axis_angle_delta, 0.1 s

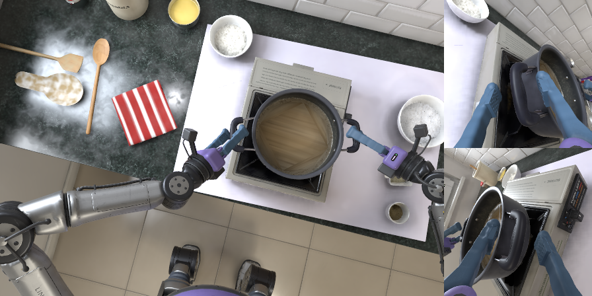R 668 -203 189, 40 80 -45, 11 -53 -84, 52. L 597 95 188, 78 -43 -45, 15 -57 81, 52. Camera 469 90 1048, 10 3 -99, 24 -97 0

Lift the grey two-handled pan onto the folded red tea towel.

right position: 0.1 0.2 -0.1; rotation: -0.24 -0.70 -0.67 0.2
left position: 0.2 -0.1 -0.1; rotation: -0.58 -0.81 0.06 0.1
